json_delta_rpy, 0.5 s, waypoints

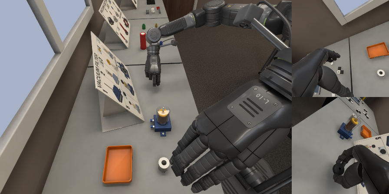R 428 -491 905, 0 0 -100, 43 90 0, 25, tips 15 26 124, 24 67 126, 5 66 125, -10 43 56, -22 42 51. L 583 -15 1200, 0 0 -100, -100 0 0, 96, tips 15 12 123, 21 -106 124, 4 -106 125, -13 -107 122, -28 -104 102. Camera 716 47 1457, -26 -62 -74, -91 42 -3

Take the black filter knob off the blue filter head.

{"right": {"position": {"x": 0.7, "y": 0.1, "z": -29.3}, "rotation": {"roll": 0.2, "pitch": 0.0, "yaw": -4.0}, "grip": 0.11, "thumb": {"thumb_x": 2.4, "thumb_y": 23.4, "thumb_z": -7.2}, "index": {"index_x": -2.0, "index_y": -13.1, "index_z": -4.0}, "middle": {"middle_x": 0.2, "middle_y": -10.7, "middle_z": -4.1}, "ring": {"ring_x": -0.2, "ring_y": 0.3, "ring_z": -0.2}, "little": {"little_x": 0.4, "little_y": 0.0, "little_z": 0.0}}, "left": {"position": {"x": 0.5, "y": -0.1, "z": -0.2}, "rotation": {"roll": -0.1, "pitch": 0.1, "yaw": 0.0}}}
